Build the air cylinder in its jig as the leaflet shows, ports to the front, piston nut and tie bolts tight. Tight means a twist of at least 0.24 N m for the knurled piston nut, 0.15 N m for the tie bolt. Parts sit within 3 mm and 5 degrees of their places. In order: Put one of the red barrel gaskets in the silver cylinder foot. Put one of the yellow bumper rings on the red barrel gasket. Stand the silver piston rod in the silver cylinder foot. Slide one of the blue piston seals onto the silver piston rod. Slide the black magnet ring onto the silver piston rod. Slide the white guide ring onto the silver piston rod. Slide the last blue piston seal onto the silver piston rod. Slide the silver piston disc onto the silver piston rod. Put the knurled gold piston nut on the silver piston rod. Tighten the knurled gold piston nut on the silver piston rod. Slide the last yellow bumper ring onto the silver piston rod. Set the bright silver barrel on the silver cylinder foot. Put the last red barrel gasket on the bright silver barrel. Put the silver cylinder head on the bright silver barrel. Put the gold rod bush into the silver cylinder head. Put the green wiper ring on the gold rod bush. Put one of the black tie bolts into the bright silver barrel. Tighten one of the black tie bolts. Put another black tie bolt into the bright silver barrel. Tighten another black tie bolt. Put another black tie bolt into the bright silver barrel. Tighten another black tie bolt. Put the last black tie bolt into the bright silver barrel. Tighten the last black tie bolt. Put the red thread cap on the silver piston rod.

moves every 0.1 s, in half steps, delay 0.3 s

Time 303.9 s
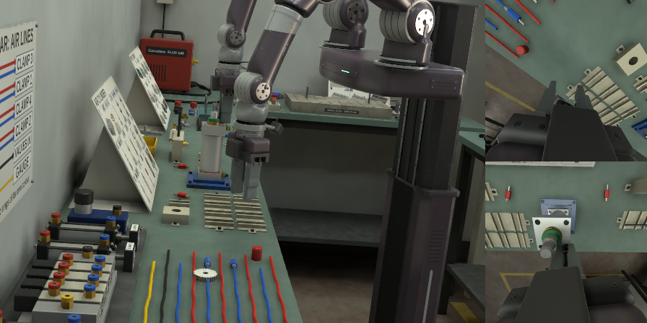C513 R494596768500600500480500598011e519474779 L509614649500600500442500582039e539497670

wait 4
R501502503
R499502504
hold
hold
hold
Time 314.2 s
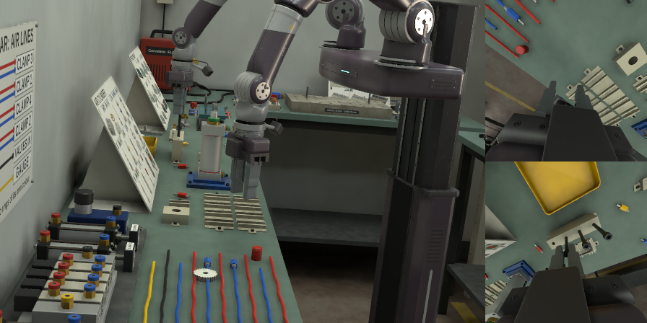C513 R457603830500600500523500597012e502493820 L509614649500600500442500582039e539497670

R500462500
R499426502500498500500
R500406500500496500500
R504400493500490500500
R512410467499470497500
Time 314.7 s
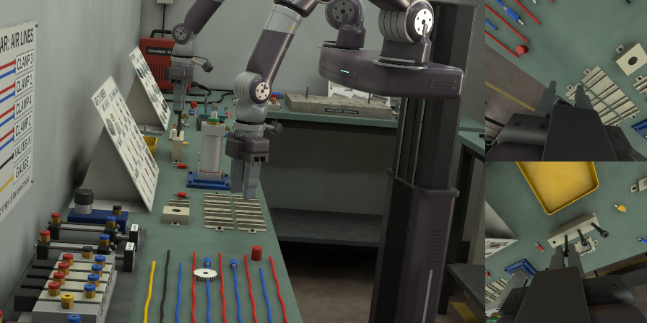C513 R457596830499600500522500598012e504487820 L508614649500600500442500582039e539497670

R521428440499452497500
R524446417500446500500
R527460405500444500500
R526464400498442499500
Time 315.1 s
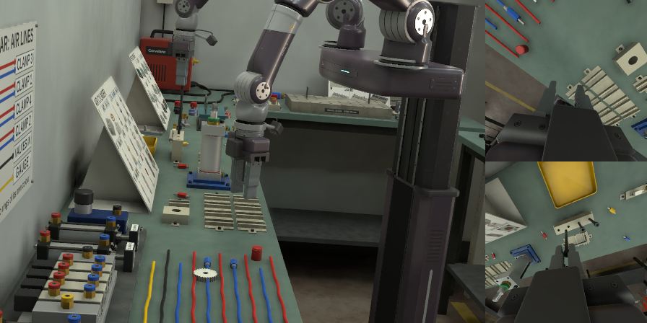C513 R458579825499600500506500600012e509476817 L509614650500600500442500582039e539497670

R525464399498442499500
R525466401498444499500
R525464406498444499500
R526462407498442499500
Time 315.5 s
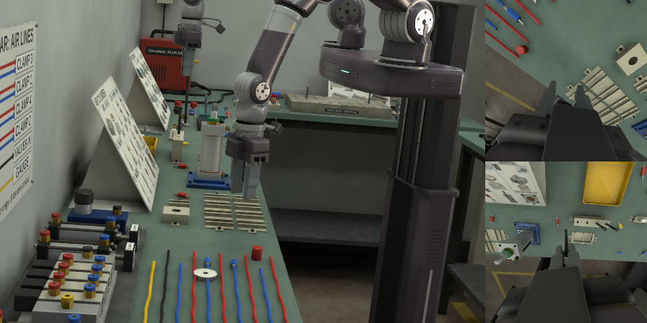C513 R464570805499600500464500593012e515466806 L509614649500600500442500582039e539497670

R528460408498442499500
R532458409498444499500
R538458407498444499500
R544464409498442499500
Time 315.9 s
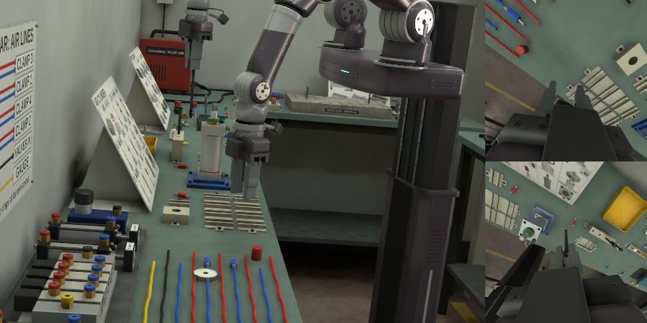C513 R469562784500600500428500569012e521460795 L509614649500600500442500582039e539497670

R545478415498444499500
R537506433500454500500
R524530456500466500500
R513526480498480499500
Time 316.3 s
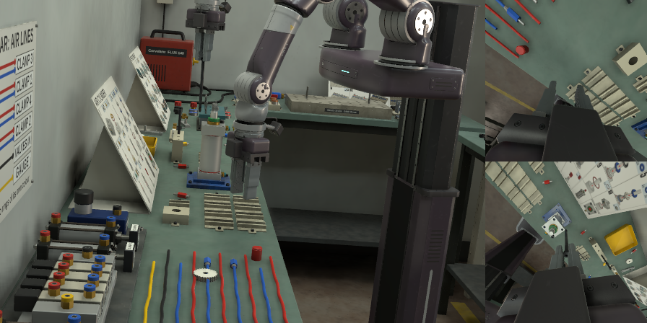C513 R477554763500600500405500532012e528456786 L509614649500600500442500582039e539497670

hold
hold
hold
hold
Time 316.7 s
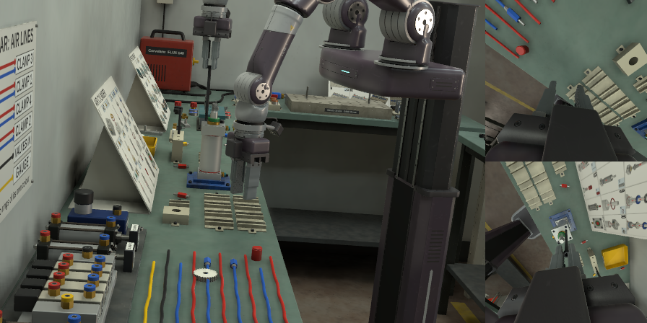C513 R481559755500600500401500512012e529457781 L509614649500600500442500582039e539497670

hold
R498504492
R497512483
R498512489
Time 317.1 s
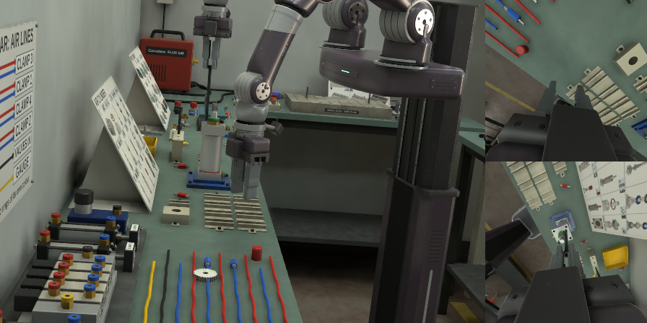C513 R481558755500600500401500512012e529457781 L509614649500600500442500582039e539497670

R501510498
R502508504
R502508504
hold
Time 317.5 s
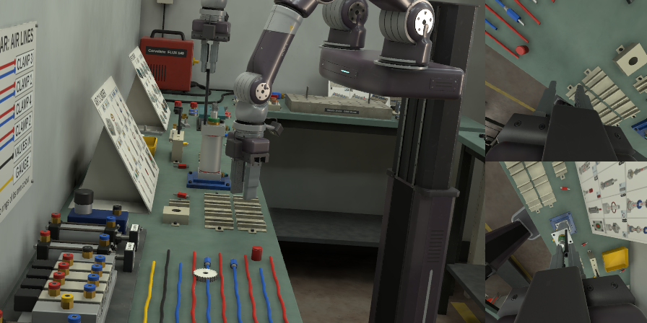C513 R481561752500600500401500511012e528459779 L509614649500600500442500582039e539497670

hold
hold
R502502504
R503496507
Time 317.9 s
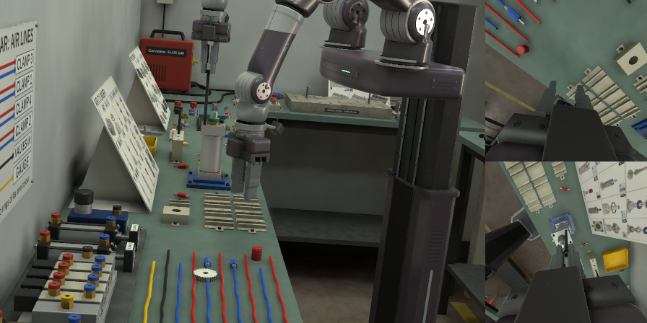C513 R481561752500600500401500511012e527459778 L509614649500600500442500582039e539497670

R506486513
R507480519
R506486516
R504494508
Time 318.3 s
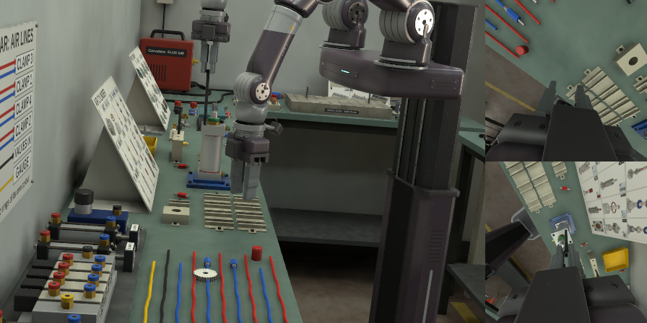C513 R481560753500600500401500512012e528458779 L509614649500600500442500582039e539497670

hold
hold
hold
hold
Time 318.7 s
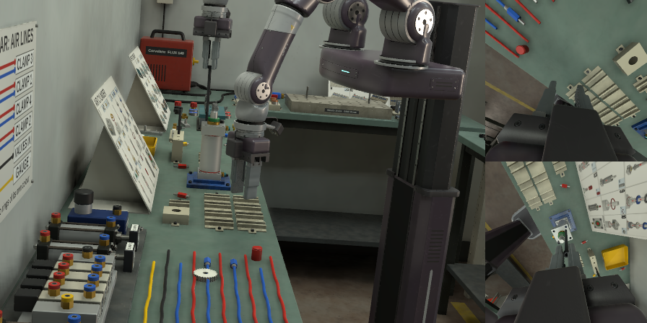C513 R481559755500600500401500512012e529457781 L509614649500600500442500582039e539497670

hold
R502498504
R502498504
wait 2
R500504493
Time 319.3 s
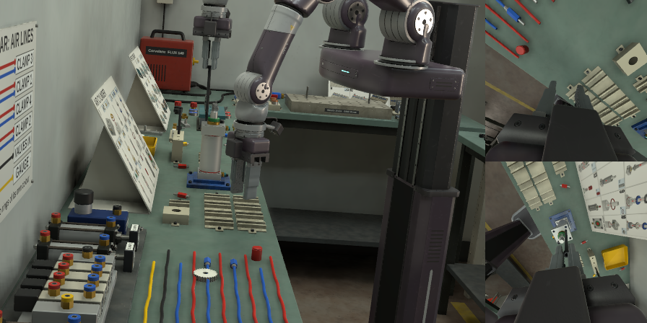C513 R481559755500600500401500512012e529457781 L509614649500600500442500582039e539497670

R497510486
R499510490
R501510498
R502508501
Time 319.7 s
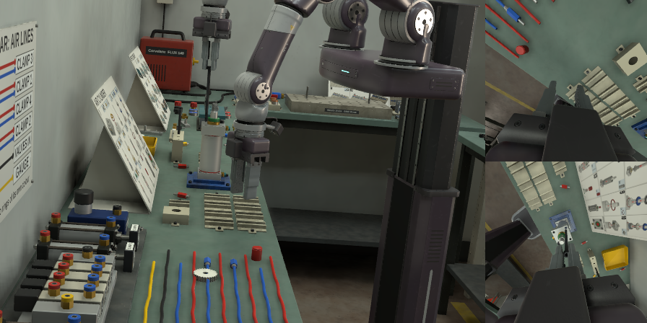C513 R481559754500600500401500512012e529458780 L509614649500600500442500582039e539497670

R502508504
hold
hold
hold
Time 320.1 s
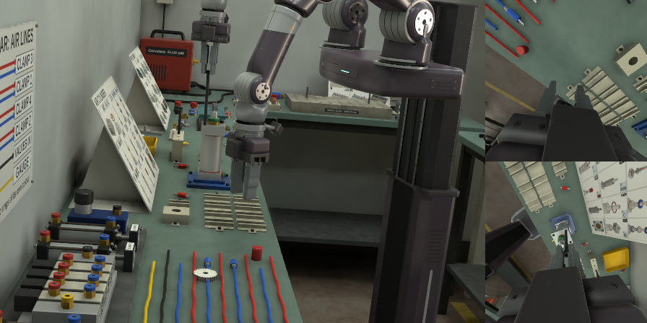C513 R481562753500600500401500512012e527460779 L509614649500600500442500582039e539497670

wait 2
R503534502
R502572501
R500592500
R501596498
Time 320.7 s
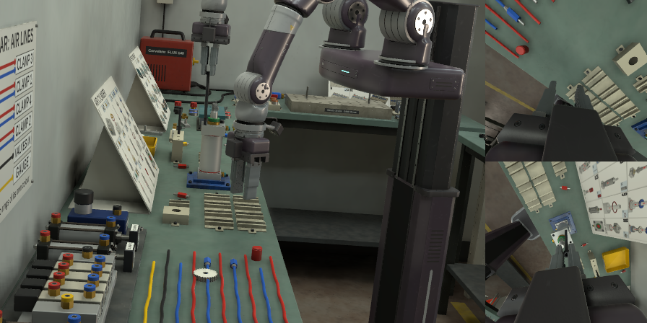C513 R481563753500600500401500512012e527460779 L509614649500600500442500582039e539497670

R504590501
R505576503
R503544502499500502500
hold
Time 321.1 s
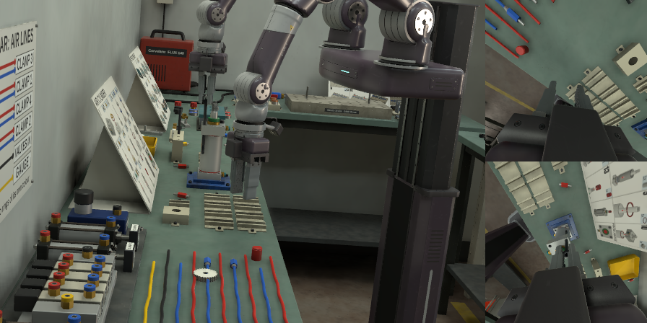C513 R481584753501600500401501512012e520471774 L509614649500600500442500582039e539497670

R503500499
hold
hold
hold
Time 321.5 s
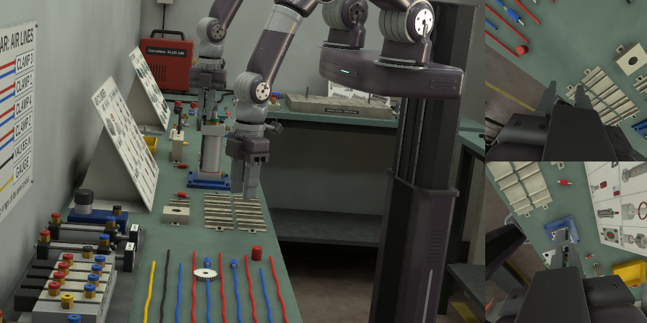C513 R481592753500600500401500512012e517478772 L509614649500600500442500582039e539497670

hold
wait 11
R500502500
R498508499
R500514500
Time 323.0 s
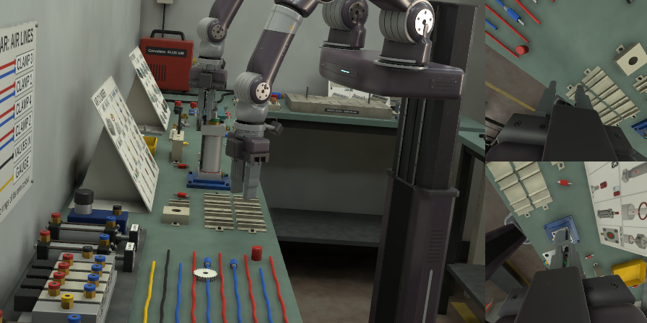C513 R481592753500600500401500511012e517478772 L509614649500600500442500582039e539497670

R500518500
R500512500
hold
R500510500
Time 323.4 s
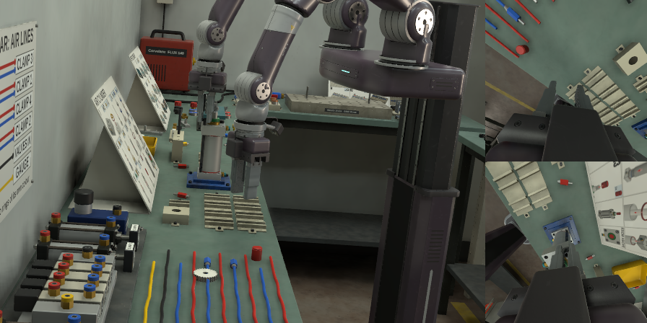C513 R481594753500600500401500511012e516480772 L509614649500600500442500582039e539497670

hold
hold
hold
hold
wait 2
